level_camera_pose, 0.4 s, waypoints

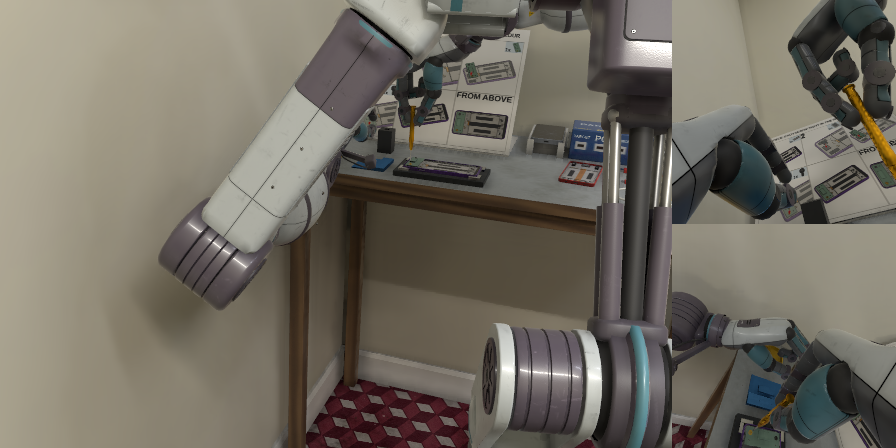R 167 311 1399, -5 100 7, -81 -8 57, 0, tips 24 46 153, 26 70 155, 9 56 79. L 85 351 1494, 44 36 82, 4 91 -42, 0, tips 22 -45 154, 25 -71 155, 9 -54 93. Base. Camera 1254, 1 37 93, 100 -3 0
R542578600495600507419492557000t500500500i500500500m500500500 L521588624544536582504591458000t500500500i500500500m500500500 B500500500

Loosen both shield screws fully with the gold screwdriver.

R542577599496600507425492566000t503519493i501481493m500500501 L521588624544536582504591458001i500500501m500499500
